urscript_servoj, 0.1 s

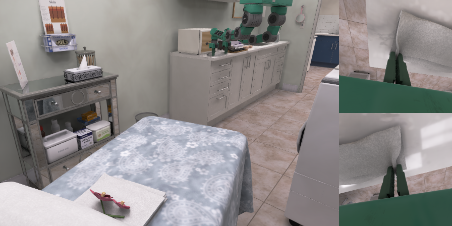R joints 12 16 48 40 133 131 120, 568 -357 140, 0 0 -100, 0 -100 0, 8. L joints -31 47 20 29 141 118 172, 567 -103 142, 0 0 -100, 1 -100 0, 4. Torso joints 314. Base. Camera -952 2100 528, 65 -66 -37, -71 -70 1
servoj([0.2107, 0.2808, 0.8315, 0.7002, 2.3184, 2.2787, 2.1003]) # right
rq_move(234) # right
servoj([-0.5377, 0.8182, 0.3471, 0.5099, 2.4526, 2.0540, 2.9945]) # left
rq_move(245) # left
set_torso([0.314])
set_base([0.000, 0.000, 0.0000])

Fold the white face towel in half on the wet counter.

servoj([0.2248, 0.2873, 0.8337, 0.6941, 2.3151, 2.2840, 2.0828]) # right
rq_move(170) # right
servoj([-0.5267, 0.7768, 0.3858, 0.5337, 2.4345, 2.0865, 2.9653]) # left
rq_move(171) # left
